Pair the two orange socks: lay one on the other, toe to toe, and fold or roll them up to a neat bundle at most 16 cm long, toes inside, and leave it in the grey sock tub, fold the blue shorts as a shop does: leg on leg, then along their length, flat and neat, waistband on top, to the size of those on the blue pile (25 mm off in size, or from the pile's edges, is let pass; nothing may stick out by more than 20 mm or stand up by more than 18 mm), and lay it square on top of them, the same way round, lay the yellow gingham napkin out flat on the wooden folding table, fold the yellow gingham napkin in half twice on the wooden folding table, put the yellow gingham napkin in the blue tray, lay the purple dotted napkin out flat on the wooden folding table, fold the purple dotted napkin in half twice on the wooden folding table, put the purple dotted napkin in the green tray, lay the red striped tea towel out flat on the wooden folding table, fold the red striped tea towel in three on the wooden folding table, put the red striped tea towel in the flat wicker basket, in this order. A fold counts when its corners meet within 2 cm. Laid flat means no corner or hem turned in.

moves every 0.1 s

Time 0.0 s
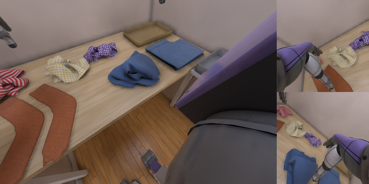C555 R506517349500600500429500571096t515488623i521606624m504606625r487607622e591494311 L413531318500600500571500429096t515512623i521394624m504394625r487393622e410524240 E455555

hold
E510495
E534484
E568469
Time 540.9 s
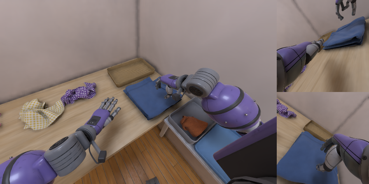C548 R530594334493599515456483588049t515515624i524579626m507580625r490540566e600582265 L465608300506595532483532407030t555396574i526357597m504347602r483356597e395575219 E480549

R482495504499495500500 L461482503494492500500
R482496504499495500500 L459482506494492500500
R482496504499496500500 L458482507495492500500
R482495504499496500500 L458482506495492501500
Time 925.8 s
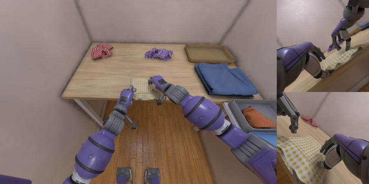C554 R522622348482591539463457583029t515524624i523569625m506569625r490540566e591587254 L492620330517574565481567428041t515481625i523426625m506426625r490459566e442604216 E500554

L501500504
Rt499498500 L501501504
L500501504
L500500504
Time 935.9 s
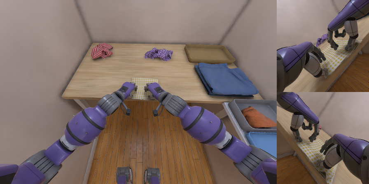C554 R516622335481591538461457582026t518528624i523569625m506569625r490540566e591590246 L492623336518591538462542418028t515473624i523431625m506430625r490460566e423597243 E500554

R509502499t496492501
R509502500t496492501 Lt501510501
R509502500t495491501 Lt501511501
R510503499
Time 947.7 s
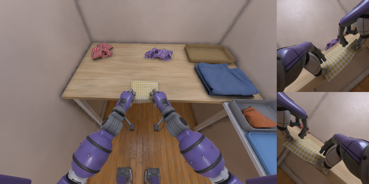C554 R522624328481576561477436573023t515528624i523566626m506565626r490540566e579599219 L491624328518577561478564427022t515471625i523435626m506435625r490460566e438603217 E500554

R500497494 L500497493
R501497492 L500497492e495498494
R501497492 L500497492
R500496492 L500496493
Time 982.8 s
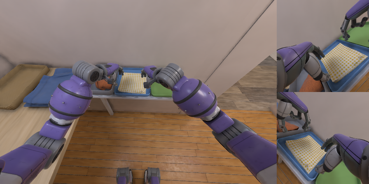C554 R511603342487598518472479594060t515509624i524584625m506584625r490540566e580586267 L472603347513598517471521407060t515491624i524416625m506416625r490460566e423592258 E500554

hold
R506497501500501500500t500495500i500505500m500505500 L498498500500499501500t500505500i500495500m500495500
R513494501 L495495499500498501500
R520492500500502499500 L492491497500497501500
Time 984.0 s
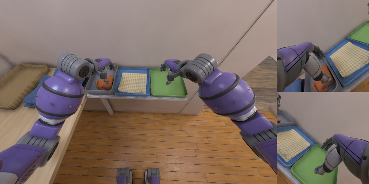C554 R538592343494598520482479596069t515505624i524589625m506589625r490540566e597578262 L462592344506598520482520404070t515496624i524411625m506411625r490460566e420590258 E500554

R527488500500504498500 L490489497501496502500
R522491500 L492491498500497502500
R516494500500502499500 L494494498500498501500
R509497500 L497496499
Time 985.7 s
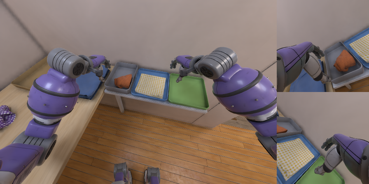C554 R548588343497598520486479597069t515505624i524589625m506589625r490540566e604574257 L458588343503598521486521403070t515496624i524411625m506411625r490460566e419589260 E500554

B509503562
B510503567
B511503570
B512504574
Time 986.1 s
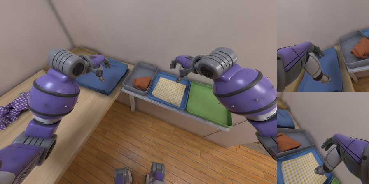C554 R548588343497598520486480597069t515505624i524589625m506589625r490540566e604574256 L458588343503598521486521403070t515496624i524411625m506411625r490460566e419589260 E500554

B512504579
B512505582
B513505583
B513505586
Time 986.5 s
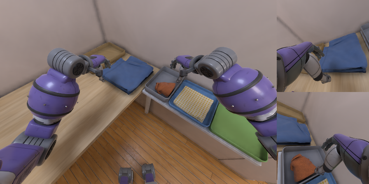C554 R548588343497598520486480597069t515505624i524589625m506589625r490540566e604574255 L458588343503598521486521403070t515496624i524411625m506411625r490460566e420589261 E500554

B513504585
B513504584
B513504585
B513505585
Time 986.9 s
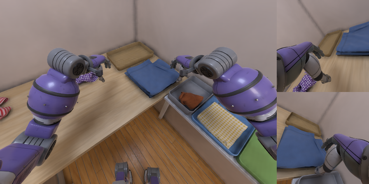C554 R548588343497598520486480597069t515505624i524589625m506589625r490540566e604574255 L458588343503598521486521403070t515496624i524411625m506411625r490460566e420589261 E500554

B513505581
B512504580
B512504579
B512504575
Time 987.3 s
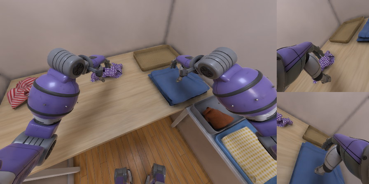C554 R548588343497598520486480597069t515505624i524589625m506589625r490540566e604574256 L458588343503598521486521403070t515496624i524411625m506411625r490460566e419589261 E500554

B511504571
B510503566
B509503562
B509503558
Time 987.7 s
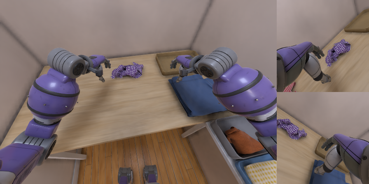C554 R548588343497598520486480597069t515505624i524589625m506589625r490540566e603574257 L458588343503598521486521403070t515496624i524411625m506411625r490460566e419589260 E500554

B508503551
B507502546
B506502539
B505501534
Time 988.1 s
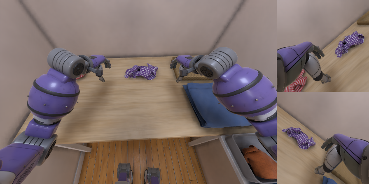C554 R548588343497598520486480597069t515505624i524589625m506589625r490540566e603574258 L458588343503598521486521403070t515496624i524411625m506411625r490460566e419589259 E500554

B504501527
B503501521
B502501513
B501500506
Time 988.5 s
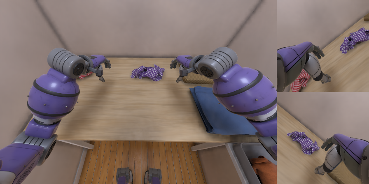C554 R548588343497598520486480597069t515505624i524589625m506589625r490540566e603574259 L458588343503598521486521403070t515496624i524411625m506411625r490460566e418589259 E500554

hold
hold
hold
hold
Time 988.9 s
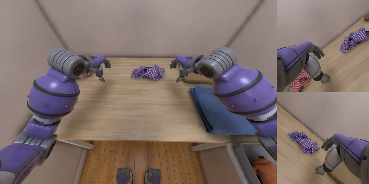C554 R548588343497598520486479597069t515505624i524589625m506589625r490540566e602574259 L458588343503598521486521403070t515496624i524411625m506411625r490460566e418589259 E500554

R500503499501499500500 L506503500502502499500t500494500i500505500m500505500
R500506497503498501500 L514507499504504499500t500488500i500510500m500510500
R499509496505496501500 L522512498507507498500t500487500i500512500m500512500
R499511496506495501500 L526515498509509497500t500497500i500501500m500501500
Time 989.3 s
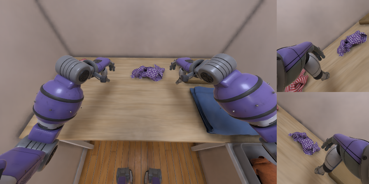C554 R548591342495597525482474595069t515505624i524589625m506589625r490540566e604575256 L465591343507596528480528406048t515484624i524422625m506422625r490460566e419591256 E500554

R498513495506495501500 L529517498510510497500t501487499i499506500m500506499r500500498
R498513494506495501500 L529516499510510497500t500498500i500505500m500504500r500500501
R498513495506495502500 L529517500510509497500t500498500i500505500r500500501
R499513496506495502500 L529517500509509497500t500492499i500505499m500505499r500500499
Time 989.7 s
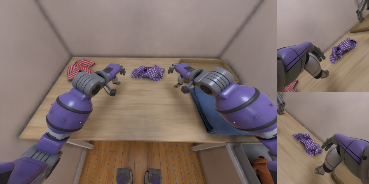C554 R547596340491594533476466591069t515505624i524589625m506589625r490540566e606576248 L478598343515591539468542415039t515480624i524426625m506425625r490460566e422595248 E500554

R499513497506495501500 L530517501508508497500t500501500i500501500m500501500r500500499
R498513499505495501500 L529517504507507497500i500499500r500500501
R497513500504496502500 L528517507505506498500m500498501r500500501
R498514501504496502500 L528517508504506498500
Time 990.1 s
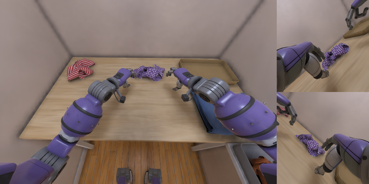C554 R546601340487591539471459586069t515505624i524589625m506589625r490540566e607577243 L491605345523586545461551423040t515480624i524426625m506426625r490460566e427598246 E500554

R498513502505496502500 L528516509504506497500
R498512502504497501500 L527516509504505498500
R497512502504497501500 L527517509504505498500
R498513502504496502500 L527517508504505498500
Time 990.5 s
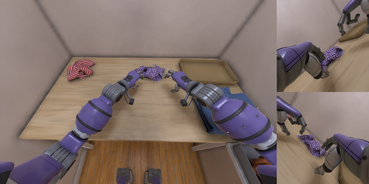C554 R545607341483588544467453582069t515505624i524589625m506589625r490540566e606579240 L502612349529583548457556429040t515481624i524426625m506426625r490460566e434599250 E500554

R499510502503497502500 L521514506503504498500
R499507501502498501500 L516510505502504498500
R499504500 L508505503
hold
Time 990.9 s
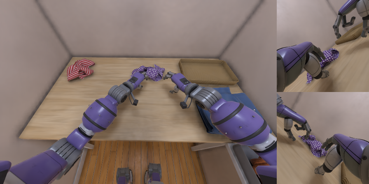C554 R544609341480587546466450580069t515505624i524589625m506589625r490540566e606579239 L508616351533581549455559433040t515481624i524426625m506426625r490460566e437598252 E500554

R500500500
hold
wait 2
B504500501
B517500503
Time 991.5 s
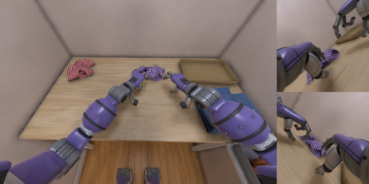C554 R544609341480587546466450580069t515505624i524589625m506589625r490540566e606579240 L508616351533581549455559433040t515481624i524426625m506426625r490460566e437599253 E500554

B531500506
L500502504 B538501507
B533501506
B518500503
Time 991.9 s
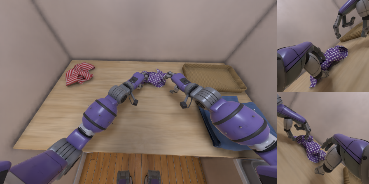C554 R544610341480587545466451580069t515505624i524589625m506589625r490540566e606579238 L508616350533581548455559432040t515481624i524426625m506426625r490460566e437598251 E500555

hold
R501498496501500500500
hold
hold
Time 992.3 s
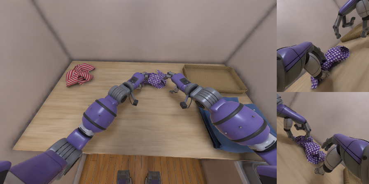C554 R544609342480587546466450579069t515505624i524589625m506589625r490540566e606579240 L508616351533581549455559433040t515481624i524426625m506426625r490460566e437599253 E500554

hold
hold
R500499499
hold
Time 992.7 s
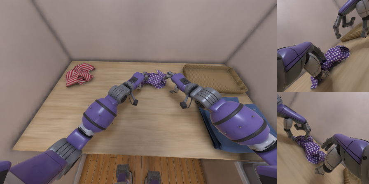C554 R544609341480587546466450580069t515505624i524589625m506589625r490540566e606579239 L508616351533581549455559433040t515481624i524426625m506426625r490460566e437599253 E500554

hold
L506500504498500501500
L511499508496501503500
L514498510495501504500
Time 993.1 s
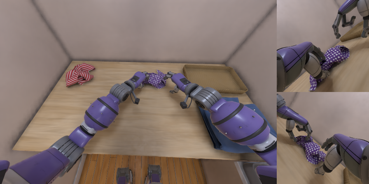C554 R544609341480587546466450580069t515505624i524589625m506589625r490540566e606579239 L511616353532583546454556431040t515481624i524426625m506426625r490460566e439598255 E500554

L514499510495501504500
L514499509495501503500
L513499509495501503500
L510502508497500502500
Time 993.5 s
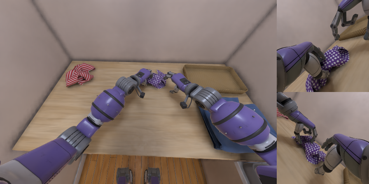C554 R544609341480587546466450580069t515505624i524589625m506589625r490540566e606579239 L516616356528588539450548428040t515481624i524426625m506426625r490460566e444595263 E500554

L507505508499500501500
L505506506
L504506506
L504507506
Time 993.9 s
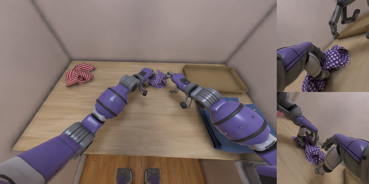C554 R544609341480587546466450580069t515505624i524589625m506589625r490540566e606579239 L519618359527588539450547427040t515481624i524426625m506426625r490460566e447594265 E500554

L505506505
L503503503
hold
hold
hold
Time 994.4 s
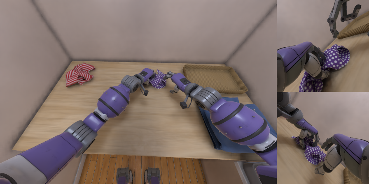C554 R544609341480587546466450580069t515505624i524589625m506589625r490540566e606579239 L520620361527588539450547428040t515481624i524426625m506426625r490460566e449594267 E500554

hold
Lt500497500i500502500m500503500
Lt500492500i500508500m500509500
Lt500488500i500512500m500512500
Lt500489500i500512500m500512500
Lt500491500i500505500m500506500
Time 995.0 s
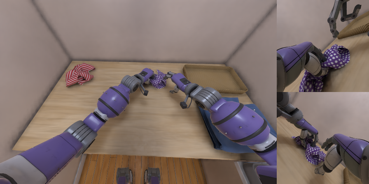C554 R544609341480587546466450580069t515505624i524589625m506589625r490540566e606579239 L520620361527588539450547428017t515470624i524437625m506438626r490460566e449594266 E500554

Lt500498500i500504500m500504500
Lt500497500
L500499500t500497499i500503499m500504499r500500499
Lt501491497i499506498m500506497r500500497
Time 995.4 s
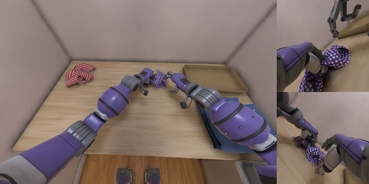C554 R544609341480587546466450580069t515505624i524589625m506589625r490540566e606579239 L520620361527588539450547428009t515465624i524441625m506442625r490460566e449594266 E500554

Lt501489496i499507498m500507497
Lt501492498i499504499r500500497
Lt500495498m499502499r500500497
Lt500496499m499501500r500500497
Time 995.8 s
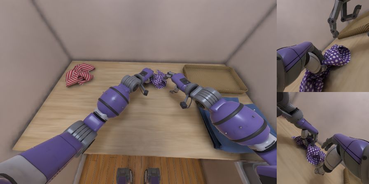C554 R544609341480587546466450580069t515505624i524589625m506589625r490540566e606579239 L520620361527588539450547428000t516461623i523445624m506446624r490460562e448594266 E500554

Lt500498500i500502500m500501500r500500497
Lt500499500i500501500r500499497
Lt500499500
Lt500500501r500499500
Lt500501500m500500501r500500502
L500500499t500501500r500500503
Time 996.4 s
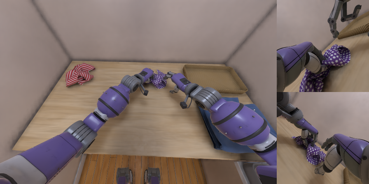C554 R544609341480587546466450580069t515505624i524589625m506589625r490540566e606579239 L520620361527588539450547428001t515462624i523445624m506446625r490459559e448594267 E500554

Li501500501r500501503
Lr500501503
hold
Lr500500502
Lt500497499i499502499m500502499
L500499500t501492498i499504498m500504498r500499499
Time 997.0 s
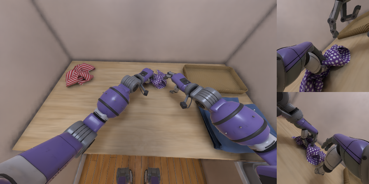C554 R544609341480587546466450580069t515505624i524589625m506589625r490540566e606579239 L520620361527588539450547428001t515462623i524445625m506447625r490460564e448594266 E500554

Lt501488496i499506497m499506497r500500497
L500499500r500500497
L500499500r500500497
L500498500r500499497
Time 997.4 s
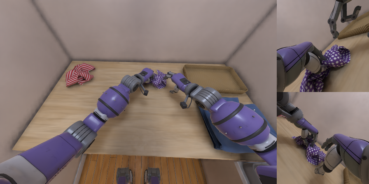C554 R544609341480587546466450580069t515505624i524589625m506589625r490540566e606579239 L520619361527588539450547428000t514461623i524447624m506448624r490459560e448594266 E500554

hold
Lr500499497
hold
Lr500499498
hold
